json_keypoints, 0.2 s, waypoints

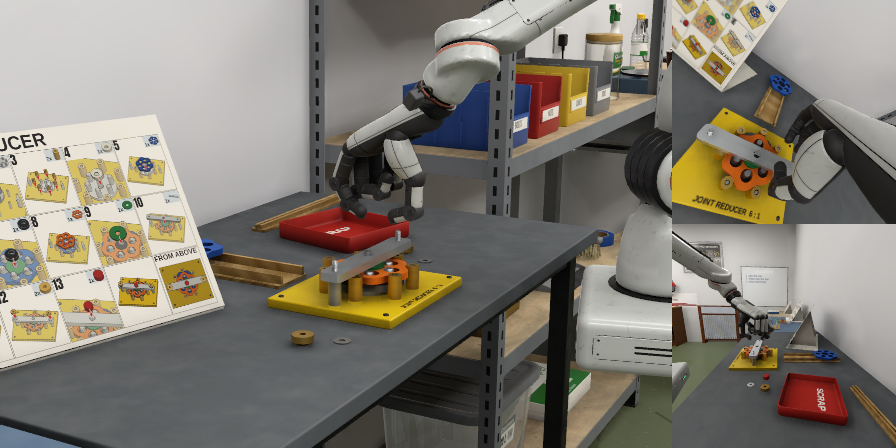R 485 98 106, -1 -1 -100, 92 -39 0, 23, tips 24 35 155, 24 98 156, 9 61 105, -14 57 94, -30 56 84. Base. Camera 159 1693 501, 23 -94 -24, -97 -24 0
{"arm": {"points": [485.5, 98.7, 226.3, 465.1, 106.3, 106.4, 504.8, 89.3, 106.3], "thumb": [24.1, 35.2, 154.9], "index": [24.1, 97.9, 156.3], "middle": [9.2, 61.4, 105.1], "ring": [-14.2, 57.2, 93.7], "little": [-30.1, 55.7, 84.3]}, "base": [0.0, 0.0, 0.000]}

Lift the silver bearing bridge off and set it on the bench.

{"arm": {"points": [491.7, 118.9, 226.8, 470.2, 125.1, 107.0, 511.7, 112.7, 106.7], "thumb": [24.2, 35.1, 155.0], "middle": [9.2, 61.4, 105.2], "ring": [-14.3, 57.2, 94.2], "little": [-29.7, 55.7, 84.3]}, "base": [-0.1, 0.1, 0.000]}
